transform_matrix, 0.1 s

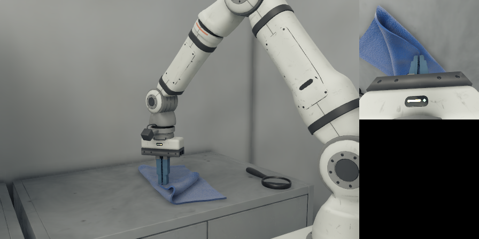R 546 145 26, -1 0 -100, 75 66 -1, 4. Camera -329 601 337, 86 -50 -14, -50 -86 -1
matrix: -0.656 0.755 -0.007 0.546 0.755 0.656 -0.003 0.145 0.002 -0.008 -1.000 0.026; gripper: 0.004

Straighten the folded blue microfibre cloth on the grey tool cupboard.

matrix: -0.656 0.755 -0.006 0.546 0.755 0.656 -0.002 0.145 0.002 -0.006 -1.000 0.028; gripper: 0.003
